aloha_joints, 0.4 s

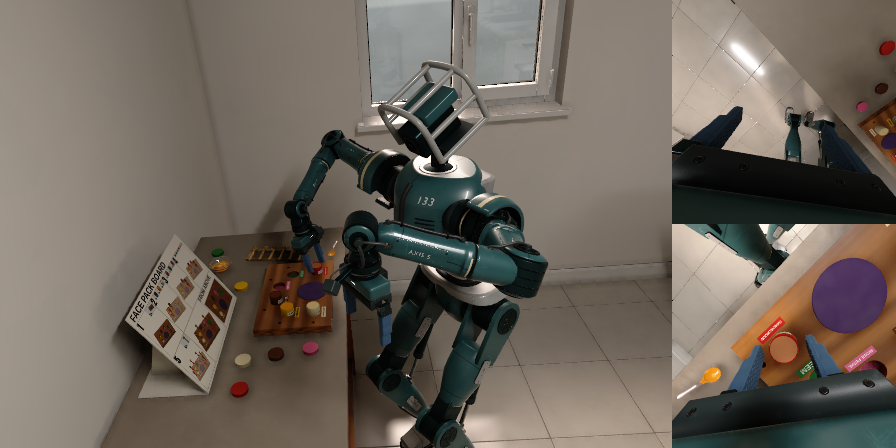R joints 48 98 -75 126 -86 65 -93, 252 -369 59, -12 22 -97, 88 47 0, 58. L joints 116 52 -93 88 106 -108 39, 469 299 351, 0 0 -100, 0 -100 0, 110. Torso joints 374. Base. Camera 892 992 1017, -42 -77 -47, -85 51 -9
[2.032, 0.906, -1.623, 1.540, 1.853, -1.887, 0.672, 1.00, 0.840, 1.714, -1.313, 2.198, -1.497, 1.141, -1.630, 0.53, 0.374, 0.000, 0.000, 0.000]

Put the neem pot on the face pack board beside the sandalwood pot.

[2.032, 0.905, -1.623, 1.540, 1.854, -1.887, 0.672, 1.00, 0.905, 1.674, -1.209, 2.022, -1.332, 1.234, -1.510, 0.53, 0.374, 0.000, 0.000, 0.000]
